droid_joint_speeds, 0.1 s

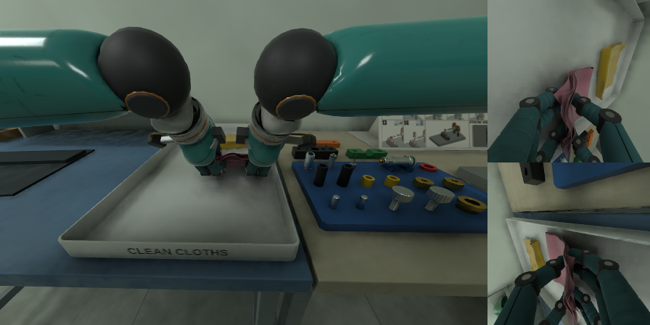R joints 73 36 -73 108 27 -80 -91, 528 -23 890, 68 10 -73, -73 1 -68, 0, tips 0 -10 147, 12 8 148, -12 7 148. L joints 65 41 -65 112 26 -78 -99, 528 60 890, 68 -12 -73, 73 -1 68, 0, tips 0 9 147, 12 -7 148, -12 -8 148. Torso joints 481. Base. Head 0 28. Camera 199 0 1063, 88 0 -48, 0 -100 0

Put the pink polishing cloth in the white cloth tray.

[-0.03, -0.01, -0.03, 0.01, -0.05, 0.00, 0.03, 1.00, 0.000, 0.000, 0.000, 0.000, 0.000, 0.000, 0.000, 0.000, 0.000, -0.03, 0.00, -0.02, 0.06, -0.05, -0.03, 0.04, 1.00, 0.000, 0.000, 0.000, 0.000, 0.000, 0.000, 0.000, 0.000, 0.000, 0.000, 0.000, 0.000, 0.00, 0.00, 0.00]
